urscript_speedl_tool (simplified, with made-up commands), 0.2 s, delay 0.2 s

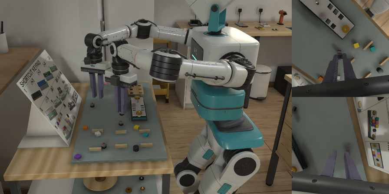R -220 581 1270, 2 100 0, -93 2 36, 24. L -95 565 1091, 0 100 -1, 82 0 -58, 15. Base. Camera 653, 0 42 91, 100 -1 0

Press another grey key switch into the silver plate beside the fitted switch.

right: speedl(in_tool([0.017, 0.014, 0.021, -0.02, -0.01, 0.04]), a=5)
right: rq_move(207)
left: speedl(in_tool([0.196, 0.018, -0.003, 0.00, -0.01, -1.09]), a=5)
left: rq_move(236)
set_base([0.000, 0.000, 0.00])
